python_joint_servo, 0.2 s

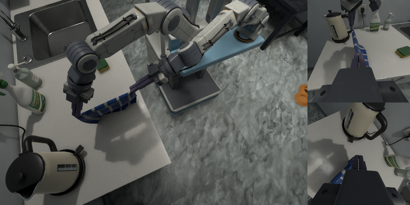R joints 73 31 58 -1 56 -30, 461 -787 1107, 15 -54 -83, -70 -65 30, 2. L joints -71 47 49 46 31 -52, 448 -559 1096, -8 -89 -45, -100 8 2, 2. Torso joints 608. Camera 754 -575 1630, -38 11 -92, 39 92 -5
right.servo_j([1.272, 0.545, 1.020, -0.022, 0.982, -0.527])
right.gripper.move(0.002)
left.servo_j([-1.232, 0.828, 0.860, 0.806, 0.534, -0.915])
left.gripper.move(0.002)
torso.move(0.608)

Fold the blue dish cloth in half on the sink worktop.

right.servo_j([1.204, 0.597, 1.075, -0.032, 0.898, -0.453])
right.gripper.move(0.005)
left.servo_j([-1.210, 0.854, 0.930, 0.782, 0.417, -0.886])
